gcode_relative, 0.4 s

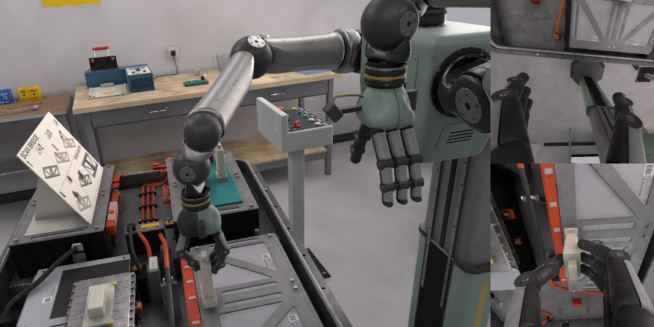R 589 63 164, -2 1 -100, -100 -1 2, 19, tips 0 -19 144, 23 17 146, 0 18 146, -23 17 146. L 309 275 436, 0 -1 -100, 0 -100 1, 126, tips 0 76 145, 23 -74 147, 0 -74 147, -23 -74 147. Base. Camera 637 835 741, -18 -90 -41, -97 22 -6

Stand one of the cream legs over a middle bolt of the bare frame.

T1 G91 G1 X4.5 Y-3.7 Z-2.9 A0.0 B0.0 C0.0 S3.8
